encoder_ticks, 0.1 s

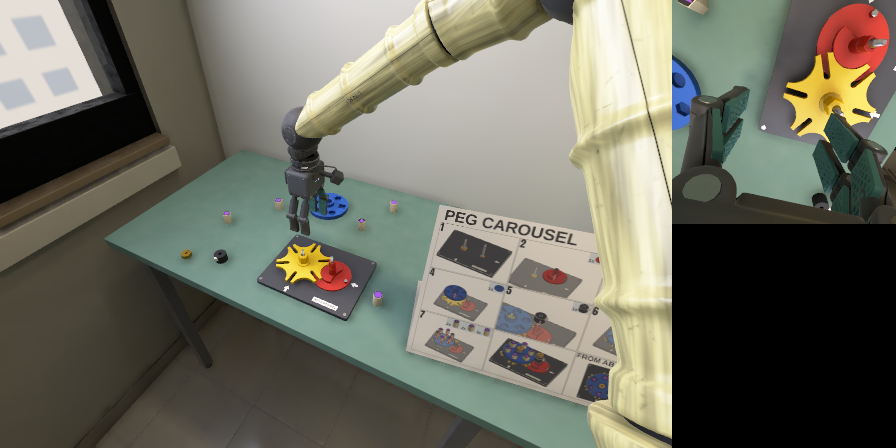R joints 130 7 37 96 139 52 -10, 748 29 111, -1 0 -100, -87 50 1, 76. Torso joints 576. Base. Head -3 41. Camera 135 -5 613, 76 -4 -65, -5 -100 0
3533,2126,2473,3136,3627,2644,1939,76,576,0,0,2048,2013,2509

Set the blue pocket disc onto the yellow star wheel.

3490,2132,2473,3038,3628,2691,1882,76,576,0,0,2048,2013,2509
